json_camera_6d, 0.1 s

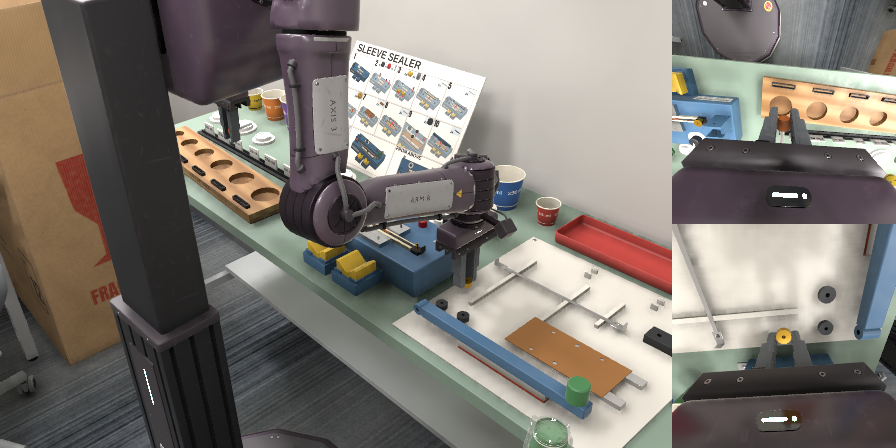R 234 96 1245, 6 85 52, -77 37 -52, 21. L -222 -191 1464, 6 85 52, -64 -37 68, 17. Base. Camera 779, -6 -85 -52
{"right": {"position": [0.234, 0.096, 1.245], "rotation": [0.637, 0.368, -0.677, -0.769, 0.369, -0.522], "gripper": 0.021}, "left": {"position": [-0.222, -0.191, 1.464], "rotation": [-0.769, 0.368, -0.523, -0.637, -0.368, 0.678], "gripper": 0.017}, "base": [0.000, 0.000, 0.000]}

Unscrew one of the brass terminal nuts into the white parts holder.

{"right": {"position": [0.235, 0.103, 1.251], "rotation": [0.638, 0.368, -0.676, -0.768, 0.372, -0.522], "gripper": 0.000}, "left": {"position": [-0.222, -0.191, 1.465], "rotation": [-0.769, 0.368, -0.523, -0.637, -0.367, 0.678], "gripper": 0.000}, "base": [0.000, 0.000, 0.000]}
